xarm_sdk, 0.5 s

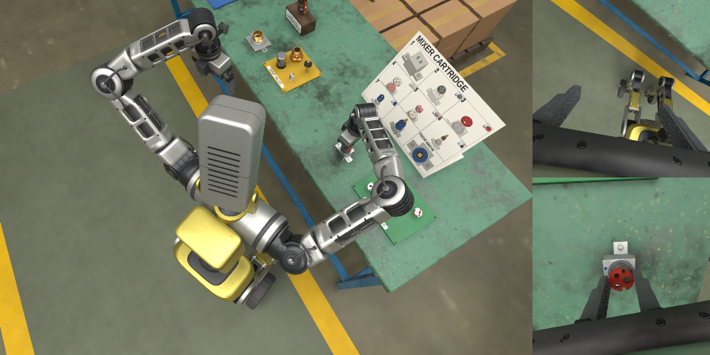R 497 -138 56, 0 0 -100, -98 18 0, 33. L 295 275 288, 0 0 -100, 0 -100 0, 110. Base. Camera -89 -230 1048, 28 23 -93, 62 -78 -1
right.set_servo_cartesian([497.0, -138.4, 55.7, -179.9, 0.0, -100.5])
right.set_gripper_position(258)
left.set_servo_cartesian([295.3, 275.4, 287.9, -180.0, 0.0, 0.0])
left.set_gripper_position(850)
base.move(0.0, 0.0, 0.0)

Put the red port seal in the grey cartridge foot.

right.set_servo_cartesian([497.3, -137.9, 52.2, -179.9, 0.0, -100.5])
right.set_gripper_position(212)
base.move(-0.1, 0.0, 0.0)
